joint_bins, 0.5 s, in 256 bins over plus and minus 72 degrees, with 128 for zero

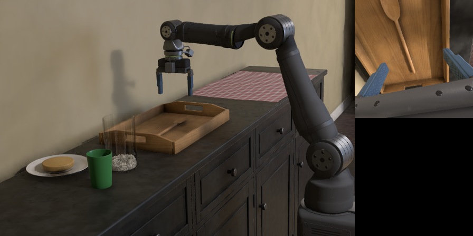R joints 8 31 56 0 93 79, 608 -83 164, 0 0 -100, -100 -5 0, 110. Camera -360 1666 604, 47 -85 -26, -88 -47 -4

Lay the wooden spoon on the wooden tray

128 127 127 128 129 128 255
